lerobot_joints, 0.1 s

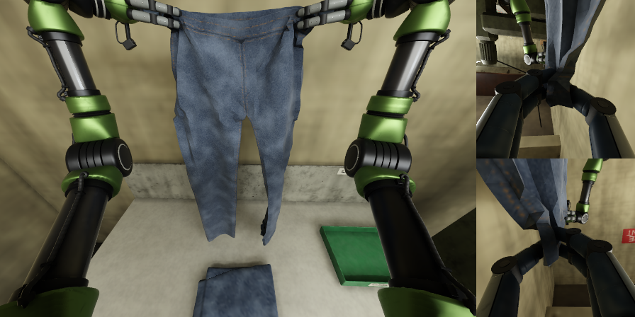R joints 18 91 76 61 -91 -108, 639 -173 1071, 9 98 -16, -100 10 0, 0, tips 0 -9 146, 12 4 147, -12 4 146. L joints 18 91 75 62 -91 -108, 638 140 1074, 8 -98 -18, 100 8 0, 0, tips 0 5 145, 12 -7 147, -12 -7 148. Torso joints 819. Base. Head 0 36. Camera 120 -14 1021, 81 1 -58, 0 -100 -1
{"right_j1.pos": 17.7, "right_j2.pos": 91.1, "right_j3.pos": 75.7, "right_j4.pos": 60.9, "right_j5.pos": -91.2, "right_j6.pos": -107.9, "right_grip.pos": 0, "right_thumb_x.pos": 0.0, "right_thumb_y.pos": -8.8, "right_thumb_z.pos": 145.6, "right_index_x.pos": 11.5, "right_index_y.pos": 3.6, "right_index_z.pos": 147.3, "right_middle_x.pos": -11.5, "right_middle_y.pos": 4.1, "right_middle_z.pos": 146.4, "left_j1.pos": 17.6, "left_j2.pos": 91.3, "left_j3.pos": 75.2, "left_j4.pos": 61.6, "left_j5.pos": -91.2, "left_j6.pos": -108.2, "left_grip.pos": 0, "left_thumb_x.pos": 0.0, "left_thumb_y.pos": 4.8, "left_thumb_z.pos": 145.2, "left_index_x.pos": 11.5, "left_index_y.pos": -6.6, "left_index_z.pos": 147.4, "left_middle_x.pos": -11.5, "left_middle_y.pos": -7.3, "left_middle_z.pos": 147.8, "t1.pos": 819.1, "forward.pos": 0.0, "left.pos": 0.0, "turn_left.pos": 0.0, "pan.pos": 0.1, "tilt.pos": 35.5}

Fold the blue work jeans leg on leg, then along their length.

{"right_j1.pos": 16.4, "right_j2.pos": 91.3, "right_j3.pos": 75.6, "right_j4.pos": 59.6, "right_j5.pos": -91.1, "right_j6.pos": -107.9, "right_grip.pos": 0, "right_thumb_x.pos": 0.0, "right_thumb_y.pos": 18.4, "right_thumb_z.pos": 129.6, "right_index_x.pos": 11.5, "right_index_y.pos": -18.0, "right_index_z.pos": 135.0, "right_middle_x.pos": -11.5, "right_middle_y.pos": -14.7, "right_middle_z.pos": 135.7, "left_j1.pos": 18.8, "left_j2.pos": 91.2, "left_j3.pos": 74.3, "left_j4.pos": 62.8, "left_j5.pos": -90.7, "left_j6.pos": -108.9, "left_grip.pos": 0, "left_thumb_x.pos": 0.0, "left_thumb_y.pos": -21.2, "left_thumb_z.pos": 129.3, "left_index_x.pos": 11.5, "left_index_y.pos": 16.3, "left_index_z.pos": 135.5, "left_middle_x.pos": -11.5, "left_middle_y.pos": 15.7, "left_middle_z.pos": 135.6, "t1.pos": 819.2, "forward.pos": 19.4, "left.pos": 31.3, "turn_left.pos": 4.3, "pan.pos": 0.1, "tilt.pos": 35.7}
